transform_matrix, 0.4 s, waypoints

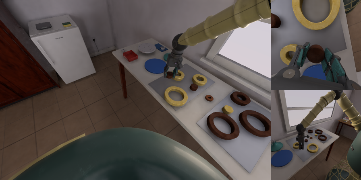R 716 71 88, 0 0 -100, -39 92 0, 48. Camera 116 33 602, 55 28 -78, 46 -89 0
matrix: -0.921 -0.390 0.003 0.716 -0.390 0.921 0.001 0.071 -0.004 0.000 -1.000 0.088; gripper: 0.048

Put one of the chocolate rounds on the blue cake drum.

matrix: -0.921 -0.390 0.000 0.825 -0.390 0.921 0.000 0.181 0.000 0.000 -1.000 0.093; gripper: 0.038
